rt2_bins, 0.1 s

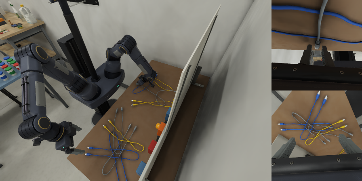R 380 -459 1059, 17 24 -96, -83 56 0, 110. L 303 201 826, -64 9 -77, -14 -99 0, 25. Base. Camera 753 -469 1652, -39 53 -76, 85 53 -6

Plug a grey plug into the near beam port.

0 128 128 128 128 128 128 0 128 128 126 128 128 128 198 128 128 128
